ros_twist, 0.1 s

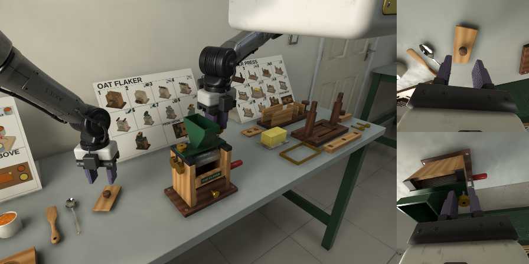R 296 -7 1058, 0 0 -100, -1 -100 0, 25. L 411 298 936, 0 0 -100, -59 -81 0, 44. Base. Camera -189 381 1349, 74 -50 -45, -56 -83 -1

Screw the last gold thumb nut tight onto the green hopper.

right_twist: {linear: {x: 0.001, y: -0.006, z: -0.011}, angular: {x: 0.00, y: 0.00, z: 0.00}}
right_gripper: {position: 0.021}
left_twist: {linear: {x: 0.000, y: 0.000, z: 0.000}, angular: {x: 0.00, y: 0.00, z: 0.00}}
left_gripper: {position: 0.044}
cmd_vel: {linear: {x: 0.000, y: 0.000}, angular: {z: 0.00}}
